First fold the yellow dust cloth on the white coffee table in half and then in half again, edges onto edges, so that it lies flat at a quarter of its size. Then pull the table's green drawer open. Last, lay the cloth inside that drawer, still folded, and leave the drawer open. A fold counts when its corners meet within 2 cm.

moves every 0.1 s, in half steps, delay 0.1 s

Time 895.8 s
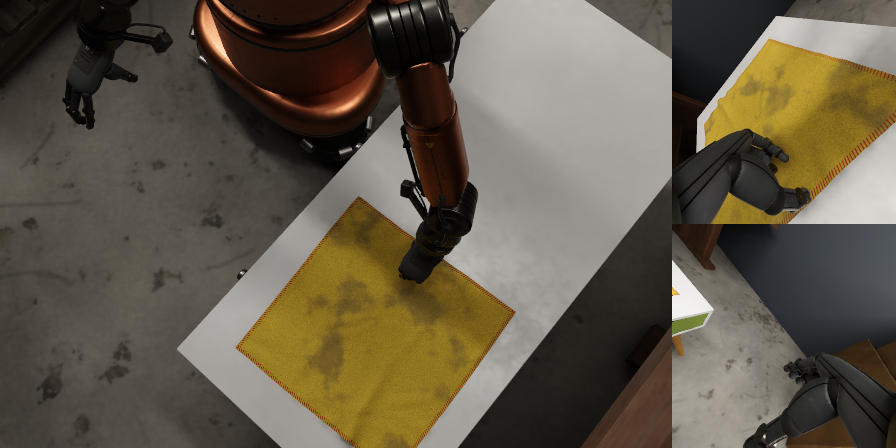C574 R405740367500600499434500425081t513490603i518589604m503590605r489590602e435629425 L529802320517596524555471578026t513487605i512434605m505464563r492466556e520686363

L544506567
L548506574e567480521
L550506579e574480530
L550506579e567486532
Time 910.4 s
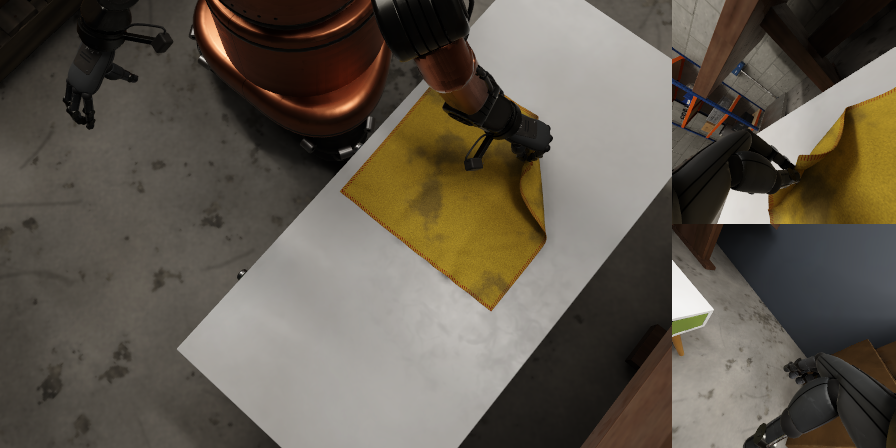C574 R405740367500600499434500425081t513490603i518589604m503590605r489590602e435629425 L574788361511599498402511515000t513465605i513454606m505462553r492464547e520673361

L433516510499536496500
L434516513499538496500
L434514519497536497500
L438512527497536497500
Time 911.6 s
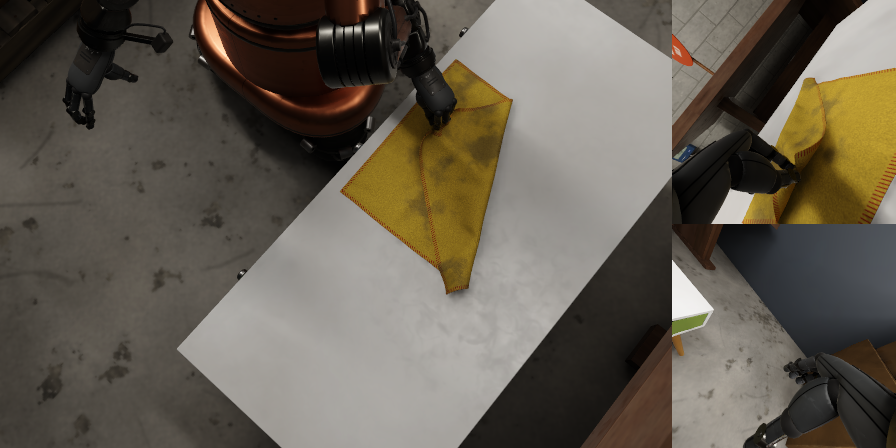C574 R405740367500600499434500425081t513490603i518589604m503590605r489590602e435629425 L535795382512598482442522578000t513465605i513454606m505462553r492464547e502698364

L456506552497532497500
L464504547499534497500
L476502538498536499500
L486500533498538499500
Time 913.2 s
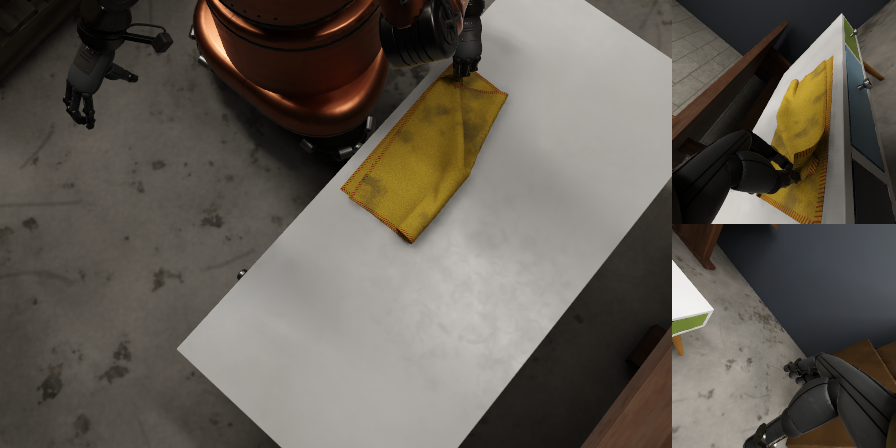C574 R405740367500600499434500425081t513490603i518589604m503590605r489590602e435629425 L549800409502598478492522597000t513465605i513454606m505462553r492464547e524723385

hold
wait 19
L500482487503504499500e506480483
L501464473504508499500e513458469
L501452460504510499500e517440459
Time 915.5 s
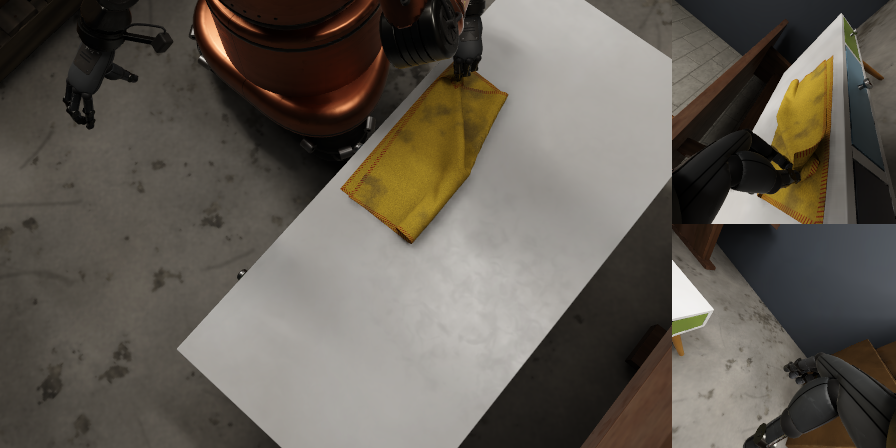C574 R405740367500600499434500425081t513490603i518589604m503590605r489590602e435629425 L549799408502598479493521597000t513465605i513454606m505462553r492464547e525721383

L503444456506512500500e519426454
L501438454506514502500e519418454
L501438454506514500500e517412459
L503436456511510500500e512398460
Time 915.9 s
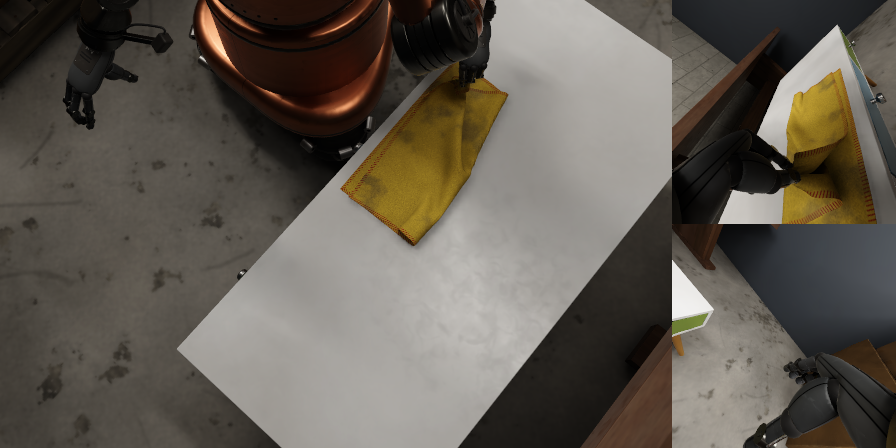C574 R405740367500600499434500425081t513490603i518589604m503590605r489590602e435629425 L550785397500599483503517599000t513465605i513454606m505462553r492464547e529701371

L501436460515504501500e498398463
L501442468513500500500e480418467
L500454477511498500500e471442475
L500474487
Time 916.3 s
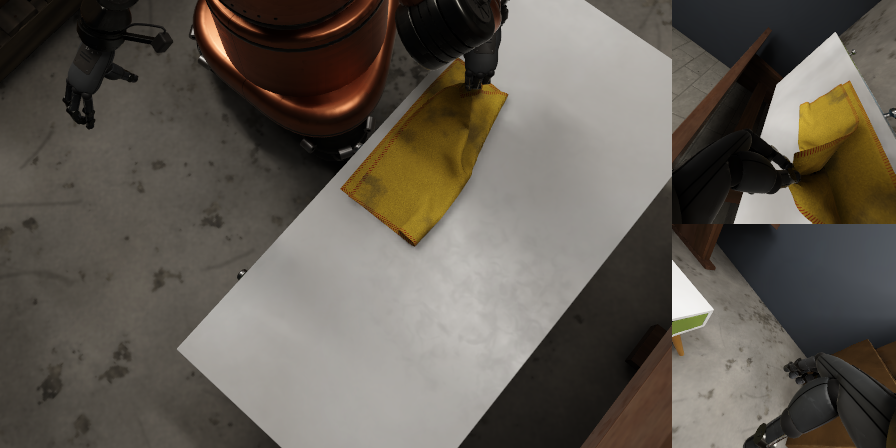C574 R405740367500600499434500425081t513490603i518589604m503590605r489590602e435629425 L550773390500600492506508599000t513465605i513454606m505462553r492464547e528685366

L501492496
hold
hold
L500500500502500501500
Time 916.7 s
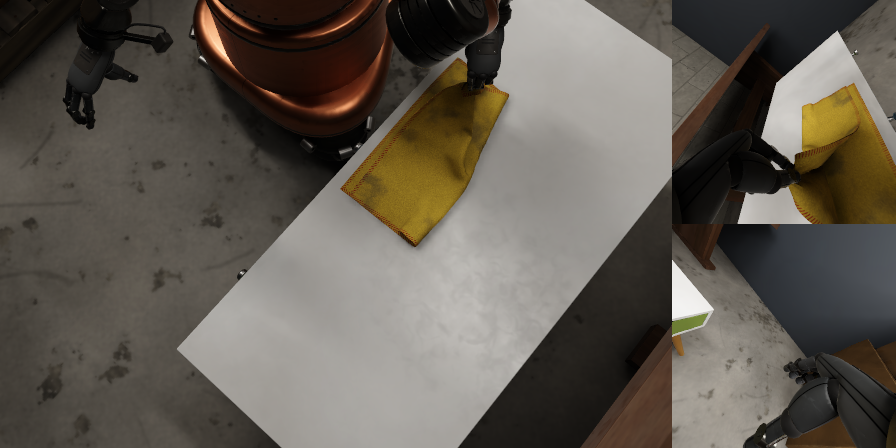C574 R405740367500600499434500425081t513490603i518589604m503590605r489590602e435629425 L550770388500600494505506600000t513465605i513454606m505462553r492464547e526681364

hold
hold
hold
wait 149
L510494482500502500500
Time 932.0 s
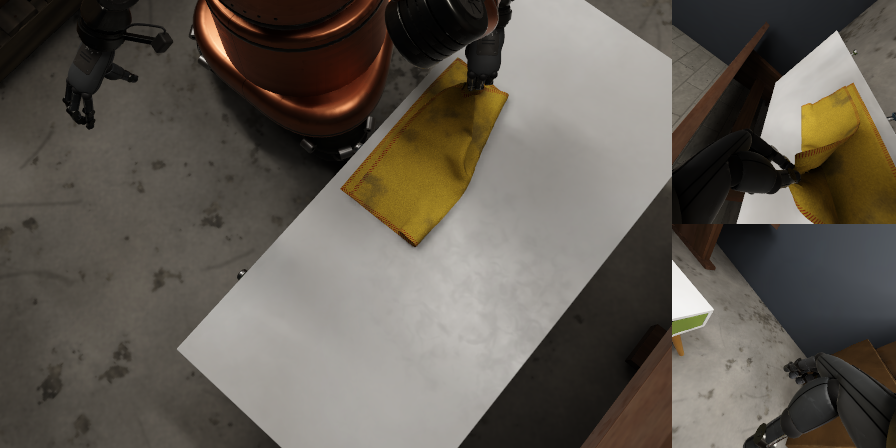C574 R405740367500600499434500425081t513490603i518589604m503590605r489590602e435629425 L550770388500600495505505600000t513465605i513454606m505462553r492464547e525681364

L521490465500506500500
L525488458500508500500
L527486454500508500500
L527484452500508500500
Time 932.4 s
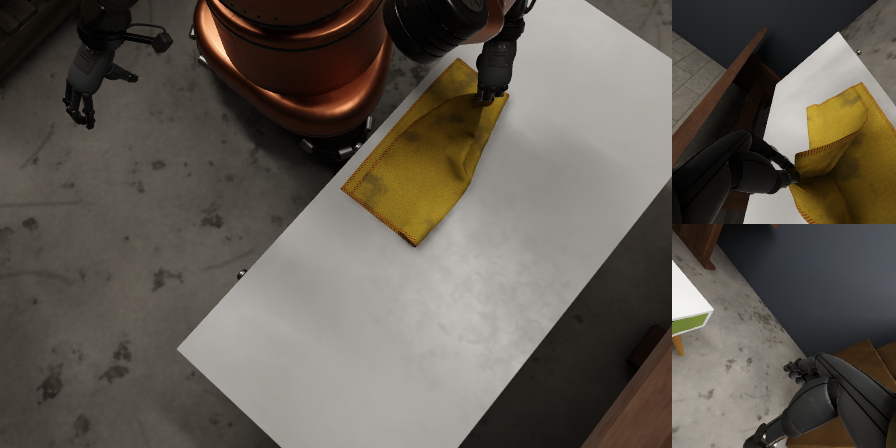C574 R405740367500600499434500425081t513490603i518589604m503590605r489590602e435629425 L555768380499600495510505599000t513465605i513454606m505462553r492464547e524676363

L527484452500508500500e492484497
L525488460500506500500
L520490467498506499500
L513494481
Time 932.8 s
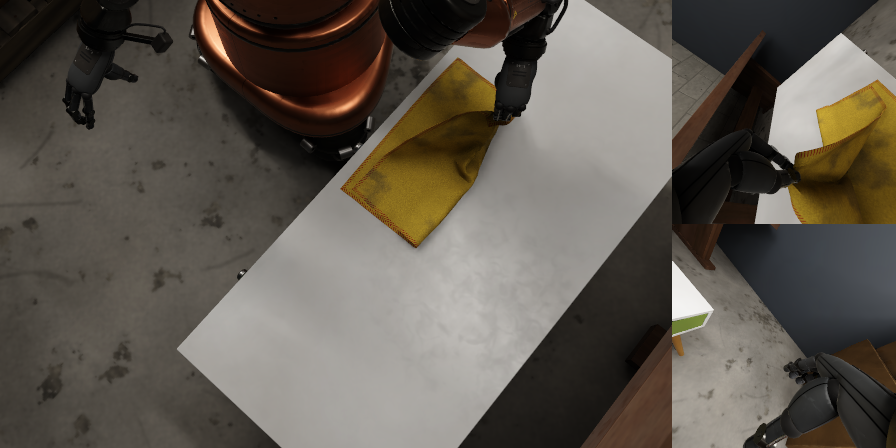C574 R405740367500600499434500425081t513490603i518589604m503590605r489590602e435629425 L560765371499600495515505599000t513465605i513454606m505462553r492464547e523673362

hold
hold
hold
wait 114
L520510490500492500500
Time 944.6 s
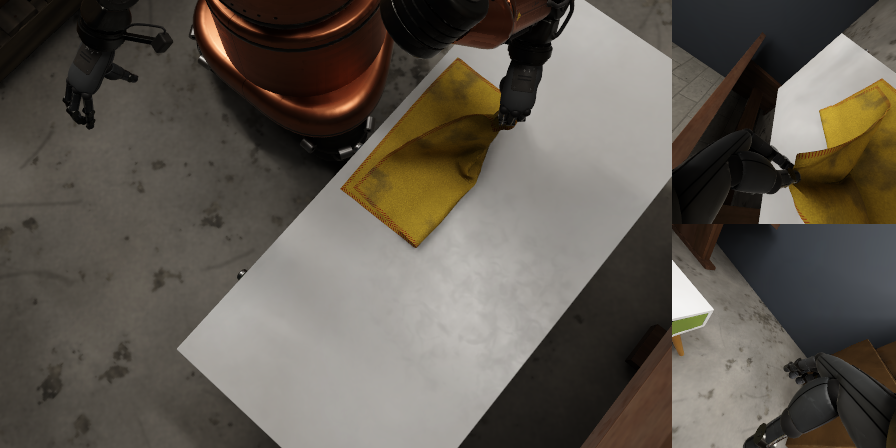C574 R405740367500600499434500425081t513490603i518589604m503590605r489590602e435629425 L561765370499600494516506599000t513465605i513454606m505462553r492464547e524672362

L540524482500484500500
L546546489500476500500
L535566504496470499500e524552515
L485576541494474500500e512568515
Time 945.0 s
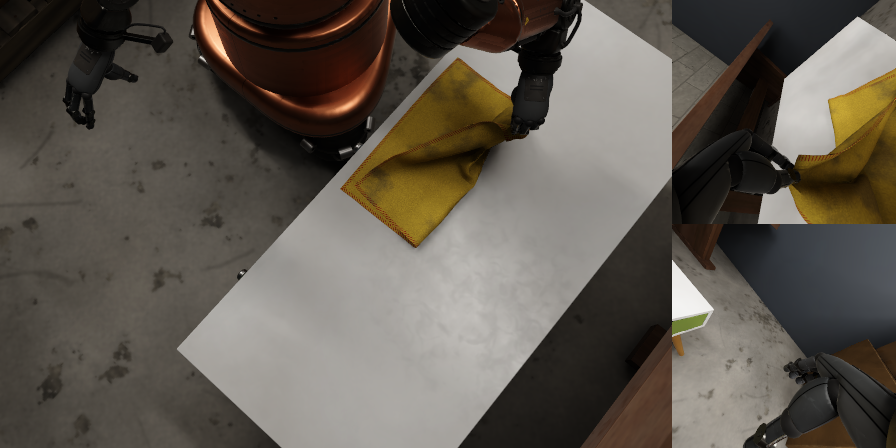C574 R405740367500600499434500425081t513490603i518589604m503590605r489590602e435629425 L568771367500600495505505600000t513465605i513454606m505462553r492464547e528675364

L441580577492482499500e503578516
L438590591490484499500e510596531
L452596593490484499500
L437576594492482497500
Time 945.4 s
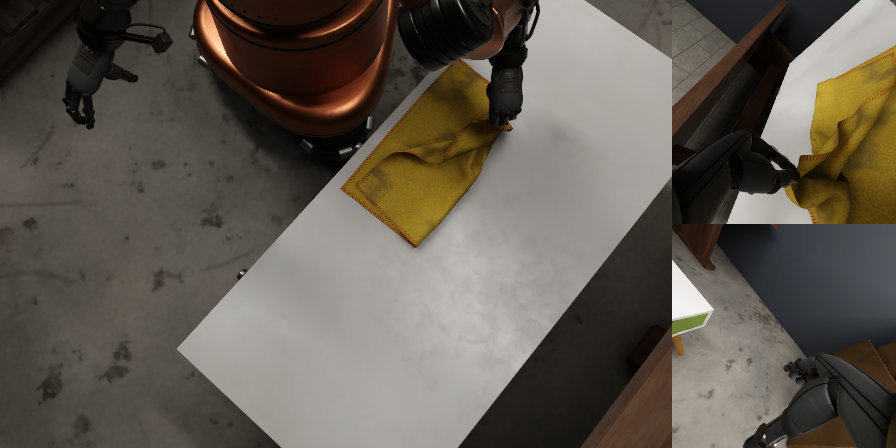C574 R405740367500600499434500425081t513490603i518589604m503590605r489590602e435629425 L559792383501599488487512598000t513465605i513454606m505462553r492464547e531699372

L412546594496478499500
L397520593498476499500
L408504586500478500500
L478498562496490499500e504540531
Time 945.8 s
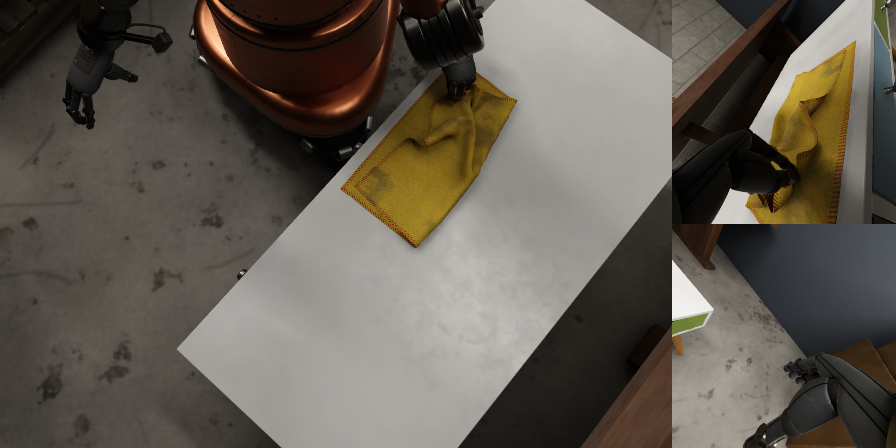C574 R405740367500600499434500425081t513490603i518589604m503590605r489590602e435629425 L543800401504599485473515595000t513465605i513454606m505462553r492464547e530710377

L551498535492504499500
L571498517494506500500
L554498509496504499500
L529498502
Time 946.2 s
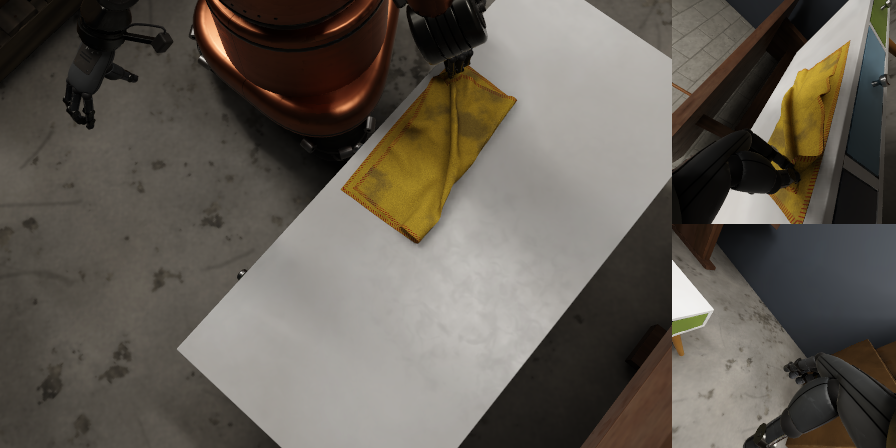C574 R405740367500600499434500425081t513490603i518589604m503590605r489590602e435629425 L548800411506598481471520594000t513465605i513454606m505462553r492464547e535716385

hold
hold
hold
hold
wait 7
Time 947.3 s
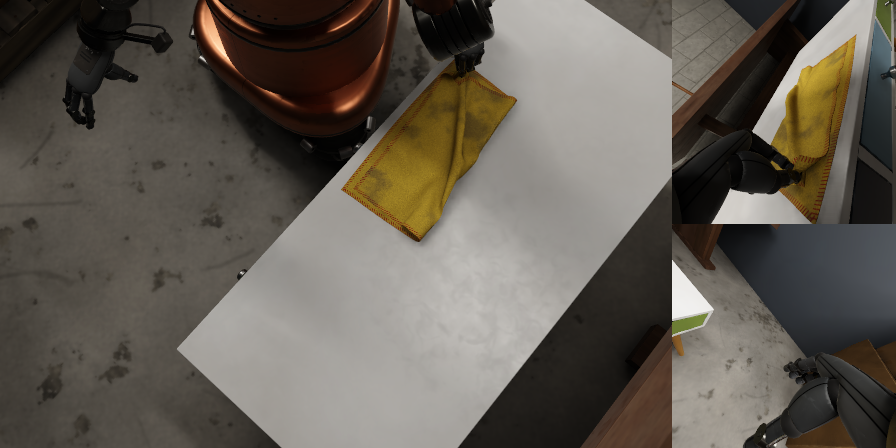C574 R405740367500600499434500425081t513490603i518589604m503590605r489590602e435629425 L551800411506598481472520594000t513465605i513454606m505462553r492464547e536716385

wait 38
L501500503t502480491i504521490m500501501r500500501
L501500504t501492496i502510496m500500503r500501504
L500498506t500504499i500498499m500503506r500500506
L499498510t500508500i499494500m500501505r500502507e513498507
L498502512t500509500i499493500m500499504e519498511
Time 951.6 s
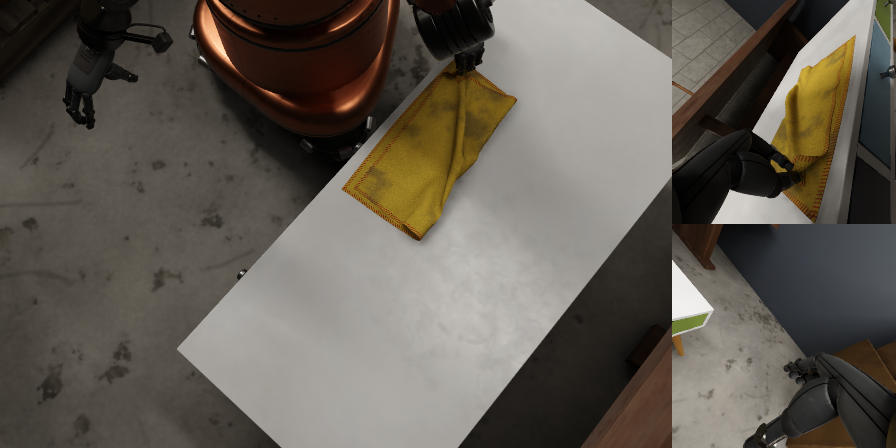C574 R405740367500600499434500425081t513490603i518589604m503590605r489590602e435629425 L551800412506598481472520594000t513467604i514453605m505464557r492465551e536716386

L497504514t499506500m500499503e521500514
L496506522504502501500t500502500i500498500e523500519
L497506533508504503500e526498522
L494506540509506503500m500500501e527498525
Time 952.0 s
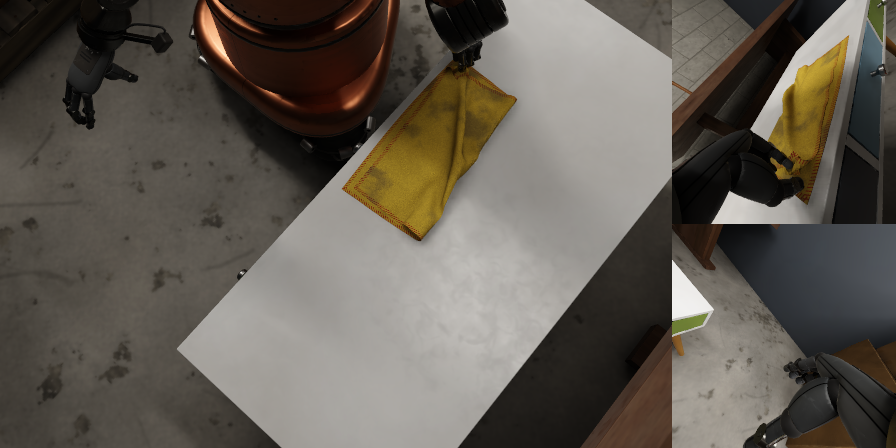C574 R405740367500600499434500425081t513490603i518589604m503590605r489590602e435629425 L550801416505598483473518594006t513474604i513447606m505463561r492466555e541716389

L493502544511506504500e529498525
L495488538509504503500e531490521
L495474532506504502500m500501501e533480516
L496462518504502501500e533468508
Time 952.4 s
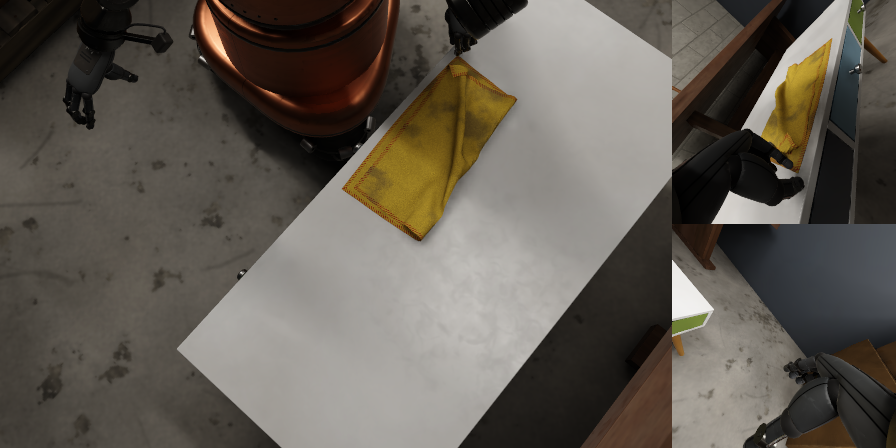C574 R405740367500600499434500425081t513490603i518589604m503590605r489590602e435629425 L548800425503599489476511596006t513474605i513447606m505463562r492466555e547715394

L497456501504502501500e531456496
L498454487506504500500e525446483
L497454480506508500500e519442477
L494458475508508503500e505446468
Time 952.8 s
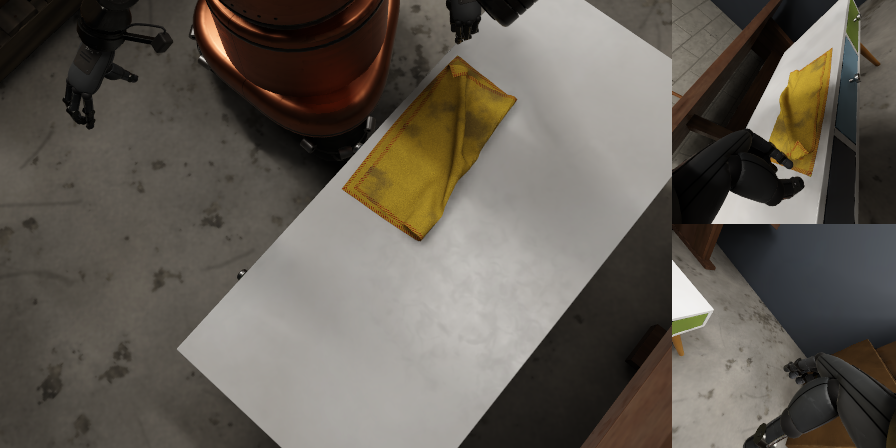C574 R405740367500600499434500425081t513490603i518589604m503590605r489590602e435629425 L548790424502600493478507597006t513474605i513447606m505464563r492466555e554706393

L495458473508508503500
L495458473508508503500
L496460475508508503500
L497476484
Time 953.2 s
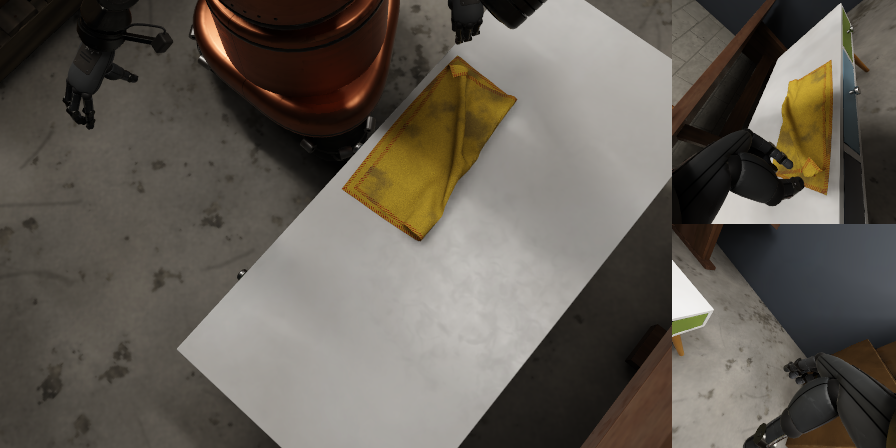C574 R405740367500600499434500425081t513490603i518589604m503590605r489590602e435629425 L547781419500600499485501599006t513474605i513447606m505464563r492466555e553694385

hold
hold
L500512487511512500500t500506500i500495500
L503526473520522498500i500494500
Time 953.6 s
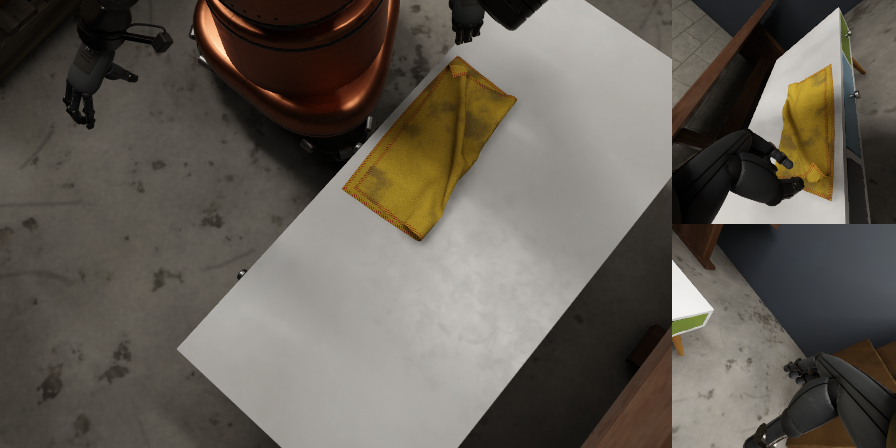C574 R405740367500600499434500425081t513490603i518589604m503590605r489590602e435629425 L546780418500600501487499599006t513474605i513447606m505464563r492466555e552690383

R500500500 L502530469524526498500
L504530472524526498500
L504530470524526498500i499499500
L502530469524526498500
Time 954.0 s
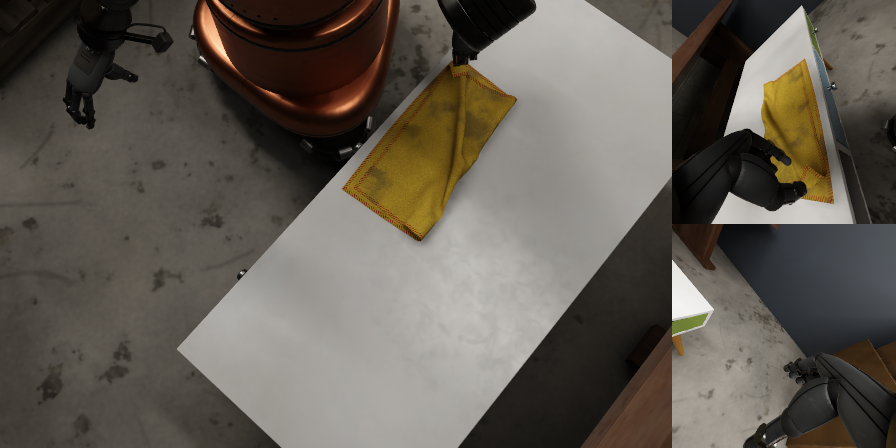C574 R405740367500600499434500425081t513490603i518589604m503590605r489590602e435629425 L547787411503598518507481598014t513480604i513442606m505464563r492466555e542687373

L501526473522526497500
L502524477520522498500
L501514485511512500500
L499504496504504499500
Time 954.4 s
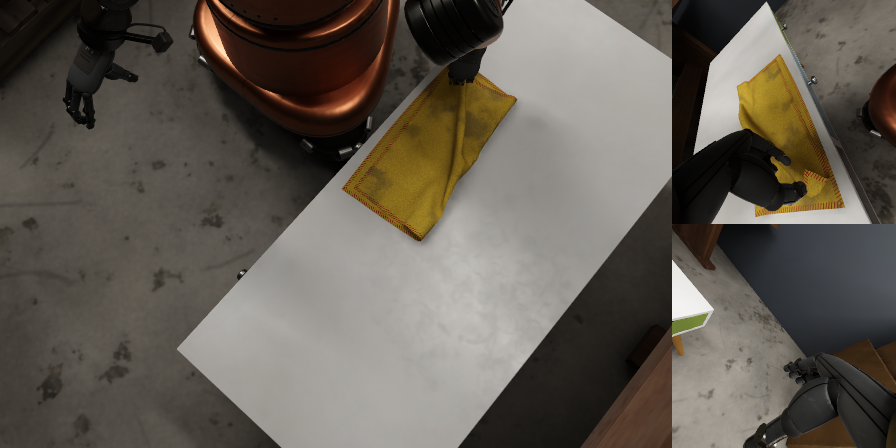C574 R405740367500600499434500425081t513490603i518589604m503590605r489590602e435629425 L548792406508594532524467591015t513480604i512441606m505464563r492466555e531686367

hold
L500498500
L500500500t500504500i500496500
L499506502508508496500
L497512503517514493500e459508485
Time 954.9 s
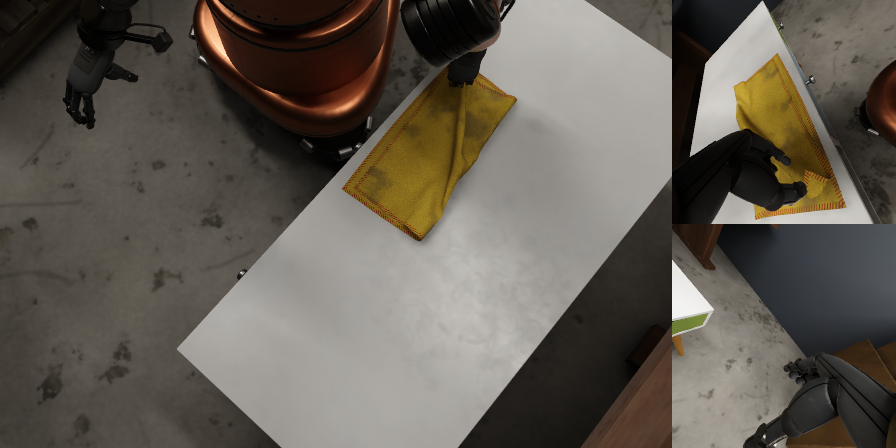C574 R405740367500600499434500425081t513490603i518589604m503590605r489590602e435629425 L548793406509594534525465590017t513482604i512439606m505464563r492466555e529686366

L496514501522516493500
L495514502522516493500
L497518503515512495500
L498522506510506497500
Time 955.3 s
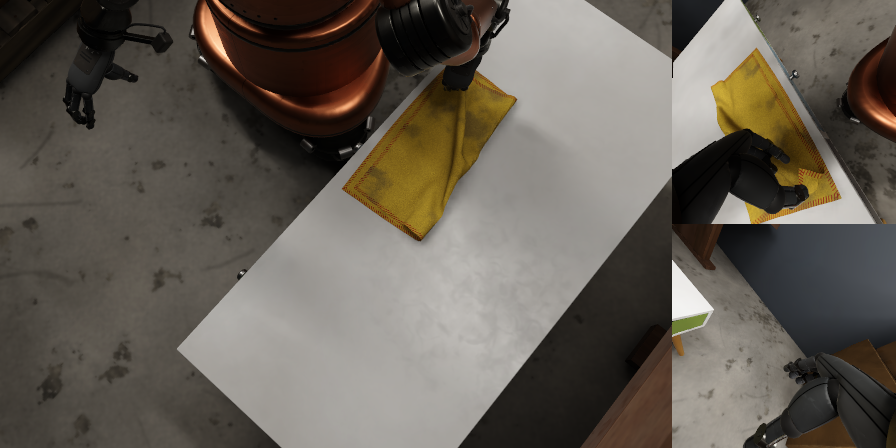C574 R405740367500600499434500425081t513490603i518589604m503590605r489590602e435629425 L547795407518588545532452581020t513484604i512438606m505464563r492466555e521687364

L503518510
L506512513
L505506510
L501502504500502500500
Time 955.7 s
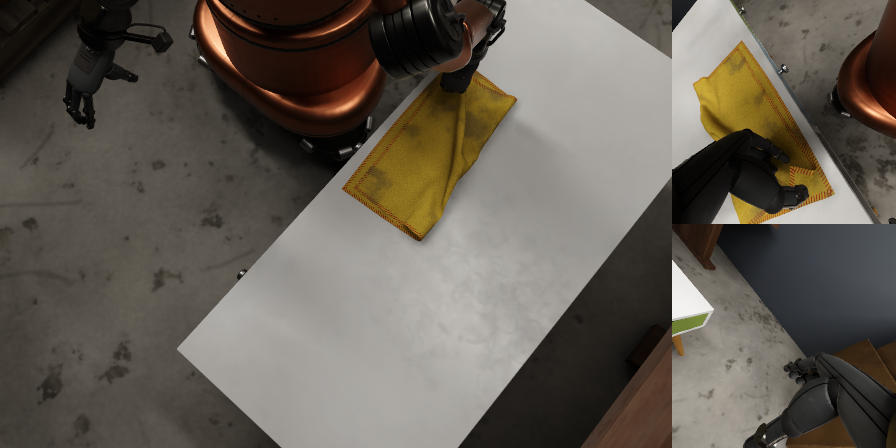C574 R405740367500600499434500425081t513490603i518589604m503590605r489590602e435629425 L548799409520585548534448578020t513484604i512438606m505464563r492466555e520691364

hold
L500498500
hold
hold
Lt500494500i500506500
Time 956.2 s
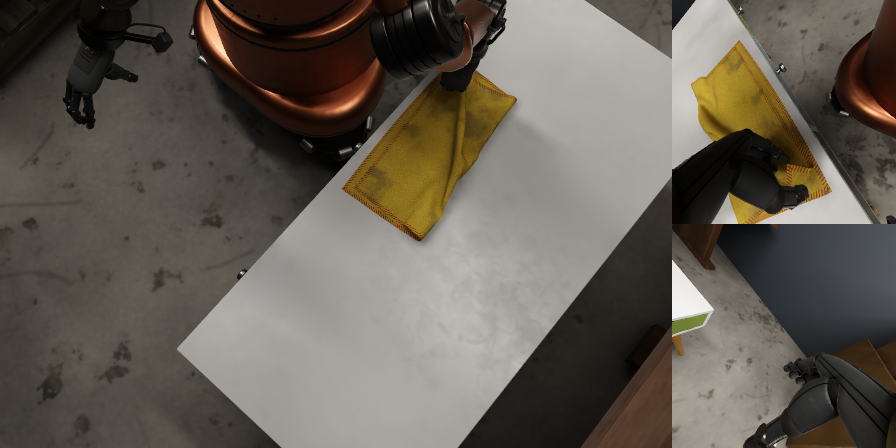C574 R405740367500600499434500425081t513490603i518589604m503590605r489590602e435629425 L548799410521585548534448578020t513484604i512438606m505464563r492466555e520691364

L501500503
Li500506500
Lt500495500i500507500
L499498502t500496500i501507500
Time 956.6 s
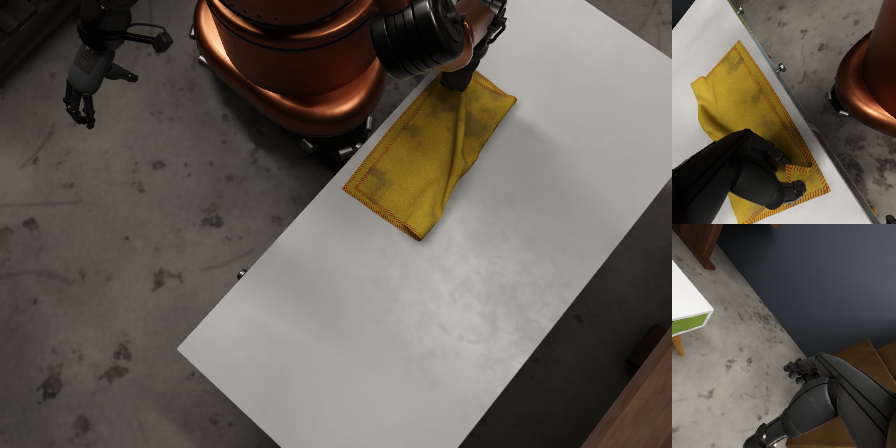C574 R405740367500600499434500425081t513490603i518589604m503590605r489590602e435629425 L548799410521585548534448578012t513478604i513444606m505464563r492466555e521691365

L501498504t500496500i501507500
Lt500496500i501507500
L501500503t500496500i501507500
L499500502t500495500i501507499
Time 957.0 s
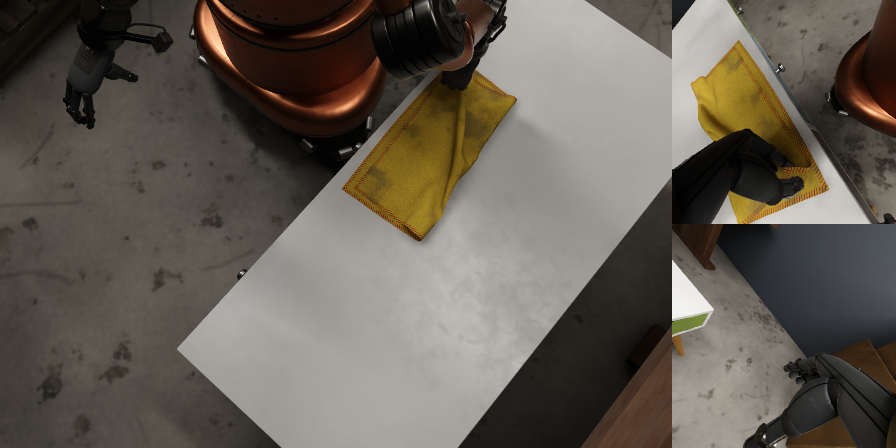C574 R405740367500600499434500425081t513490603i518589604m503590605r489590602e435629425 L548799410521585548534448578002t513473605i514452606m505464563r492466555e521691365

Lt500495500i501507498
Lt500495500i501506498
Lt500495500
L501500496498500499500t500493499i500503499
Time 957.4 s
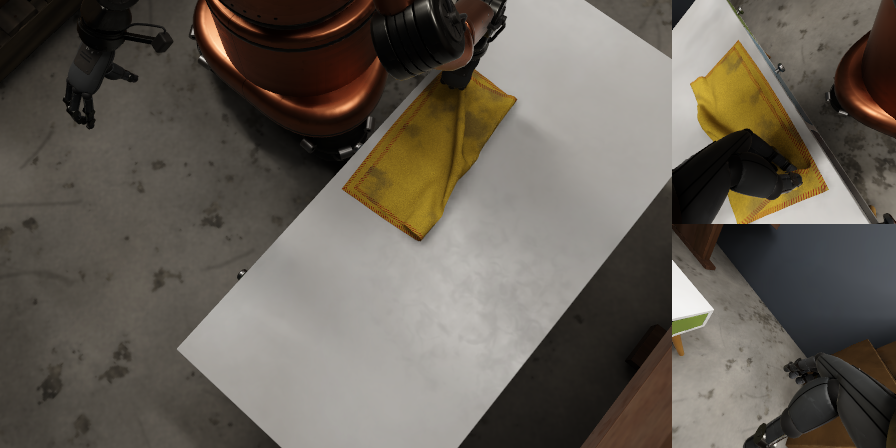C574 R405740367500600499434500425081t513490603i518589604m503590605r489590602e435629425 L548799411521585548534448578000t513469605i515458605m505464563r492466555e521692365

L503500480495502502500t500492499
L506502460490504505500t500494499i500501500
L508504435485506507500t501488496i502509497m500500499
L510504419480506510500t502480492i503519492m500500497r500500498e513486500
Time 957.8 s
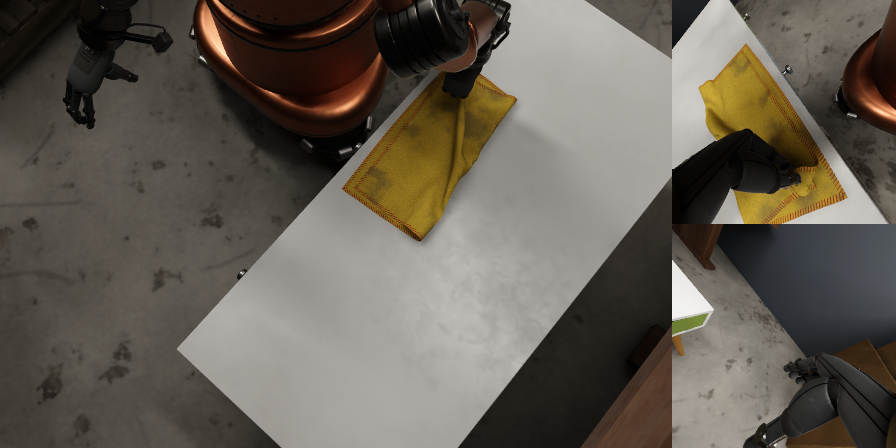C574 R405740367500600499434500425081t513490603i518589604m503590605r489590602e435629425 L549800404520588543537453580000t512467606i514456606m505464563r492466555e522690365

L511504408476508513500t503475489i504524488e514492503
L514502407476508513500m500500497r500500497
L521492412474506512500m500500497
L528480416472506513500r500500498
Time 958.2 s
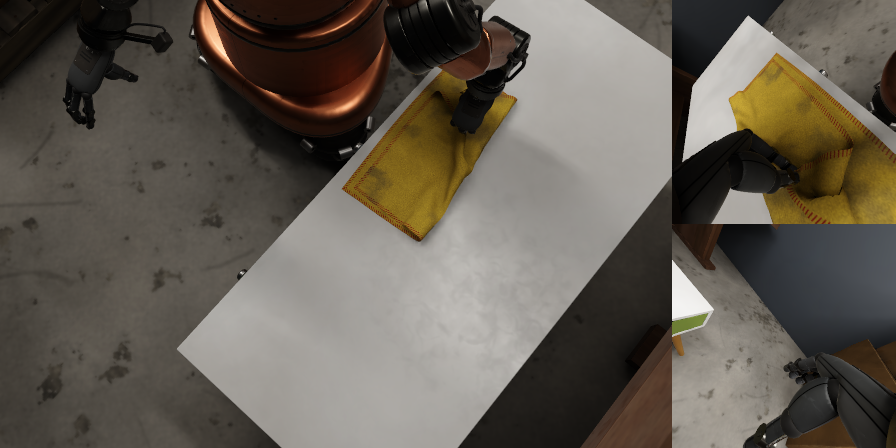C574 R405740367500600499434500425081t513490603i518589604m503590605r489590602e435629425 L552801384513596526545471584000t511465605i515457605m505464559r492466552e525688365

L533466431471504515500m500500497r500500498
L529458453471500515500r500500498
L503460503479500512500m500500497r500500498
L474468550487500506500r500499498
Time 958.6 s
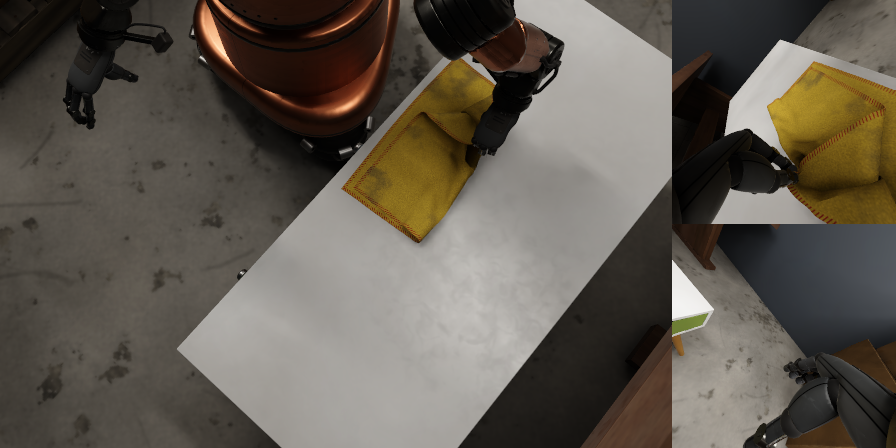C574 R405740367500600499434500425081t513490603i518589604m503590605r489590602e435629425 L557793370503600505549494587000t510464605i514457606m505464556r492466550e534684368

L465476562492500504500r500499498
L469484551495500502500m500499499
L482492527m500499499r500499499
L494498511
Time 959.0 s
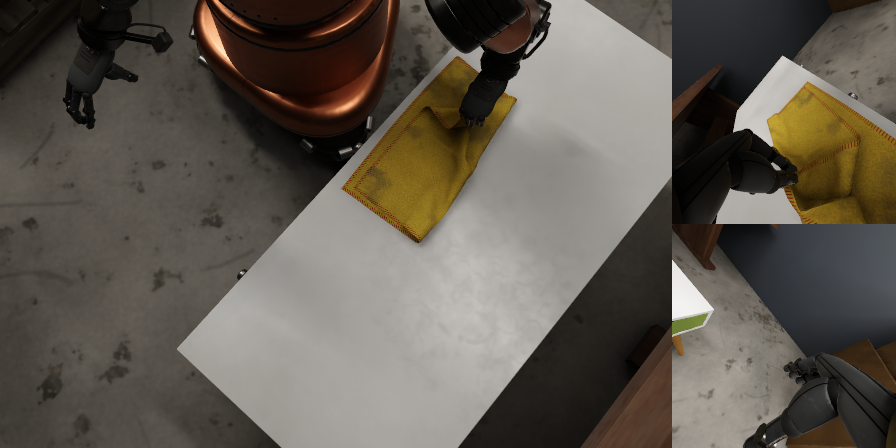C574 R405740367500600499434500425081t513490603i518589604m503590605r489590602e435629425 L550789382500600500549500587000t510464605i515457606m505463553r492465548e537681369

Lm500499499
Lr500499499
hold
hold
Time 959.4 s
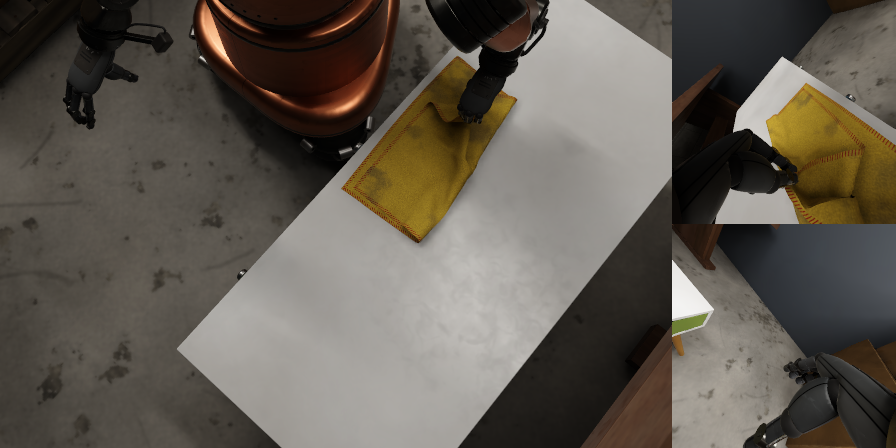C574 R405740367500600499434500425081t513490603i518589604m503590605r489590602e435629425 L550789382500600500549500587000t510464605i515457606m505462553r492464547e537682369

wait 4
L511482498500492500500e499490497
L524464493500484500500
L534452489500478500500
L546450484500474500500
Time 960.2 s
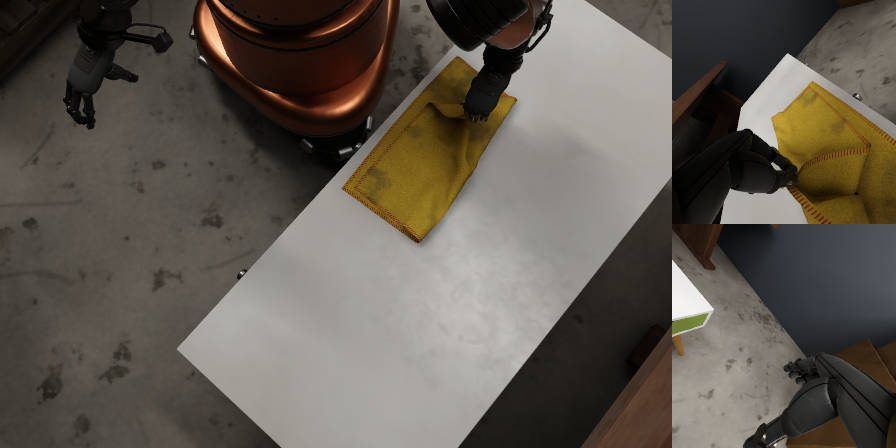C574 R405740367500600499434500425081t513490603i518589604m503590605r489590602e435629425 L553785381500600500543500590000t510464605i515457606m505462553r492464547e537679369

L554460479500472500500
L556474475499472502500
L549488477500476500500
L536498481498482499500
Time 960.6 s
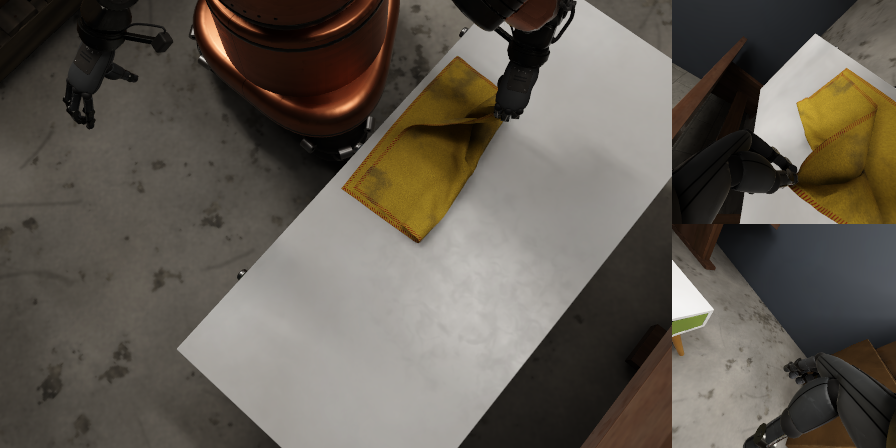C574 R405740367500600499434500425081t513490603i518589604m503590605r489590602e435629425 L564776377500600500524500597000t509464605i515457606m505462553r492464547e541670370

L521500488
hold
hold
hold
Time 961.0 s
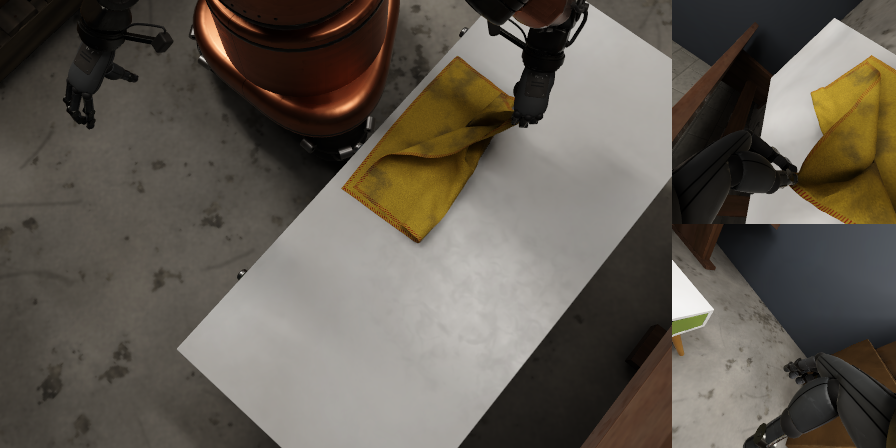C574 R405740367500600499434500425081t513490603i518589604m503590605r489590602e435629425 L569776374500600499516501599000t509464605i515457606m505462553r492464547e543669371

hold
hold
hold
L503494480500496500500
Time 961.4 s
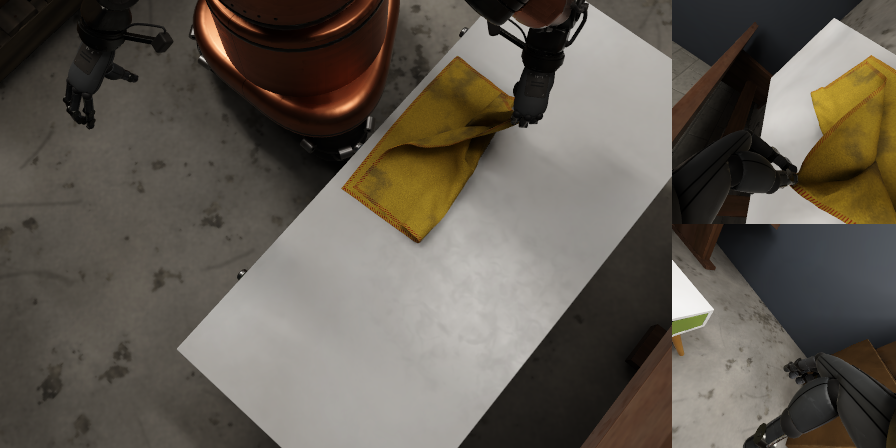C574 R405740367500600499434500425081t513490603i518589604m503590605r489590602e435629425 L569776374500600499516501599000t509464605i515457606m505462553r492464547e543669371

L504490459500494500500
L504490453500494500500
L506490460500494500500
L504494476
